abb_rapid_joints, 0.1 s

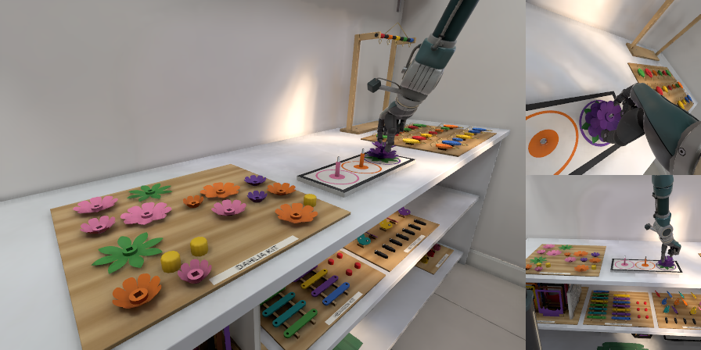R joints -11 94 -58 77 -6 -16 153, 261 -698 61, 6 1 -100, 50 -87 2, 34, tips 15 13 124, 15 82 126, 6 43 69, -10 41 61, -21 40 55. Torso joints 814. Base. Camera 100 158 261, 54 -77 -35, -82 -57 -2
MoveAbsJ [-11.2,93.5,-57.7,77.2,-6.2,-15.6,153.3], vmax, fine, tool0;
g_MoveTo 34.4;
Set_thumb [14.6,13.0,124.4];
Set_index [15.0,81.6,125.8];
Set_middle [6.0,43.3,68.9];
Set_ring [-10.2,40.5,61.4];
Set_little [-21.3,40.4,55.1];
Set_torso [813.8];
Set_base [0.0,0.0,0.0];

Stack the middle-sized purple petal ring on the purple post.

MoveAbsJ [-11.1,92.7,-57.4,76.5,-5.8,-15.6,152.3], vmax, fine, tool0;
g_MoveTo 19.5;
Set_thumb [14.7,16.2,124.3];
Set_index [15.2,78.6,125.7];
Set_middle [6.0,43.3,68.8];
Set_ring [-10.4,40.8,61.3];
Set_little [-20.8,39.8,55.3];
